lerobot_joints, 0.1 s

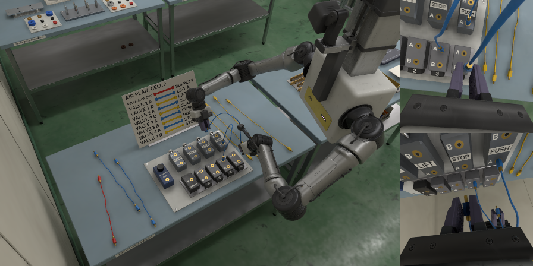R joints 34 40 -40 88 86 -87 -80, 496 -231 170, -18 56 -81, -95 -31 0, 14. L joints 60 22 -101 117 36 -53 35, 350 -73 169, 18 -56 -81, -95 -31 1, 14. Torso joints 534. Base. Camera 855 835 1422, -19 -63 -76, -97 25 4
{"right_j1.pos": 34.2, "right_j2.pos": 40.0, "right_j3.pos": -39.9, "right_j4.pos": 87.8, "right_j5.pos": 86.1, "right_j6.pos": -87.2, "right_j7.pos": -80.0, "right_grip.pos": 15, "left_j1.pos": 60.1, "left_j2.pos": 22.0, "left_j3.pos": -100.8, "left_j4.pos": 117.1, "left_j5.pos": 35.8, "left_j6.pos": -53.3, "left_j7.pos": 35.0, "left_grip.pos": 15, "t1.pos": 534.0, "forward.pos": 0.0, "left.pos": 0.0, "turn_left.pos": 0.0}

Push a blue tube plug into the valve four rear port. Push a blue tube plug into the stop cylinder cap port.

{"right_j1.pos": 31.7, "right_j2.pos": 37.2, "right_j3.pos": -41.0, "right_j4.pos": 84.6, "right_j5.pos": 84.8, "right_j6.pos": -83.7, "right_j7.pos": -82.7, "right_grip.pos": 12, "left_j1.pos": 56.0, "left_j2.pos": 19.4, "left_j3.pos": -101.6, "left_j4.pos": 110.0, "left_j5.pos": 31.2, "left_j6.pos": -47.9, "left_j7.pos": 34.3, "left_grip.pos": 12, "t1.pos": 534.3, "forward.pos": 0.1, "left.pos": 0.0, "turn_left.pos": 0.0}
